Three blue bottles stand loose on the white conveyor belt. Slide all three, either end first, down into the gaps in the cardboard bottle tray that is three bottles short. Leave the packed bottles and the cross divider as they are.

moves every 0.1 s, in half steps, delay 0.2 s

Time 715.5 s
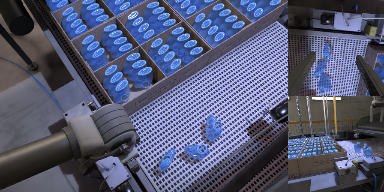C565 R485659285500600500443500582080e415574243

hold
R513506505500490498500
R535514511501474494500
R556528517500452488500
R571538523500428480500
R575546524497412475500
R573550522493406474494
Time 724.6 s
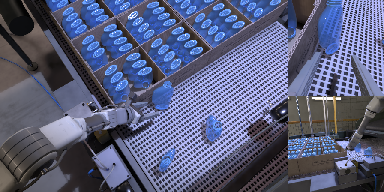C565 R506736346561568541568481429060e440625279

hold
hold
R506508509
R511516518
R512522521
R517520519
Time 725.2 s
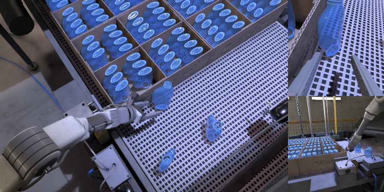C565 R507738349561568541568481430060e440628281

R519522516
R519522516
R518522514
R518522512
R518518512
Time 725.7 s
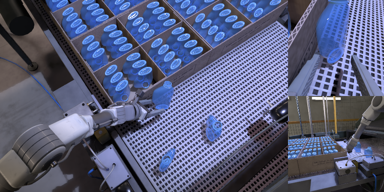C565 R512744353561568541568481430060e439637284

R518518514
R516518513
R514516511
R515514509
R513516508
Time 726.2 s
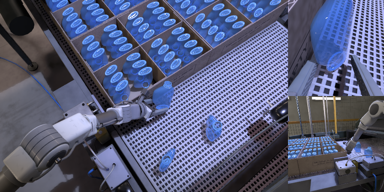C565 R517749356561568541568481429060e438645287

R509512508
R507510505
R507504503
R502504502
hold
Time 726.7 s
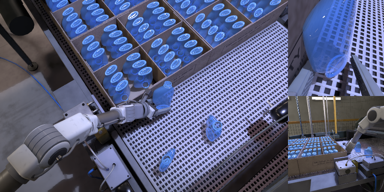C565 R519752358561568541568481430060e436651289

hold
R502500500500500500466
hold
hold
hold
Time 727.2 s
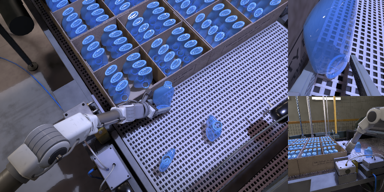C565 R520752358561568541568481430041e436652290

hold
hold
hold
R500500500500500500490
hold
hold
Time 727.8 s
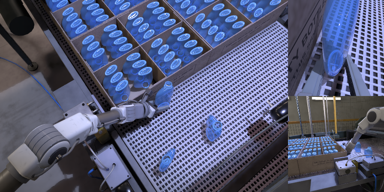C565 R520752358561568541568481430034e436652290

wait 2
R515492486502504498500
R529484473507508495500
R538484469514514492500
R540488471520518490500
R539492475523520488500
R539494477523520486500
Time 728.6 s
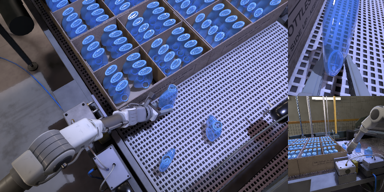C565 R527749352569561540560484422033e443651282

R539498479523520486500
R541500477523520486500
R543506479521516488500
R542512481516512491500
R531518486509508494500
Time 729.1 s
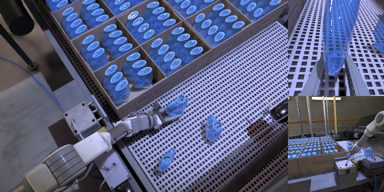C565 R536749346581545538545494411033e447662277

R518516491
R509514496
R503512496
R500510500
hold
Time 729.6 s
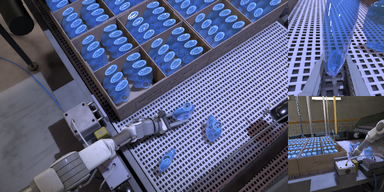C565 R542753343584539536540498409033e446670275

R498502500
R498500500
hold
hold
R500502500
